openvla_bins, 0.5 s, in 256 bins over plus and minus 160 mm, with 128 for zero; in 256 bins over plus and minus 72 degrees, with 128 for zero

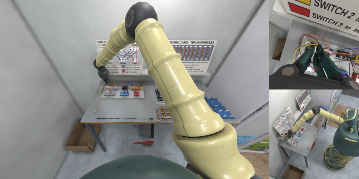R -274 -85 900, 0 50 87, 100 0 0, 8. Base. Head -18 40. Camera 639, 0 -77 -64

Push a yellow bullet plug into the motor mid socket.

128 139 137 128 128 128 0 128 128 128 128 128
